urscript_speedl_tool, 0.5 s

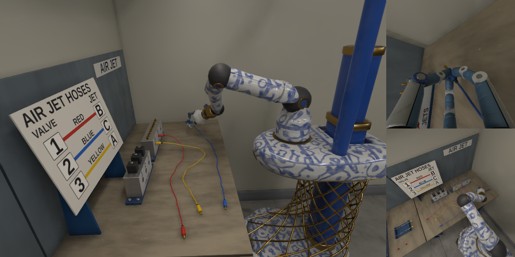R -55 509 1241, -64 51 57, 39 86 -34, 7, tips 0 -9 144, 12 4 145, -12 4 145. Base. Camera 572, -3 41 91, 100 6 0

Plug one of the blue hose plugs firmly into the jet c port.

speedl(in_tool([-0.114, -0.034, 0.020, -0.09, -0.56, -0.38]), a=5)
rq_move(255)
set_thumb([0.000, 0.000, 0.000])
set_index([0.000, 0.000, 0.000])
set_middle([0.003, 0.002, 0.000])
set_base([0.000, 0.000, 0.000])
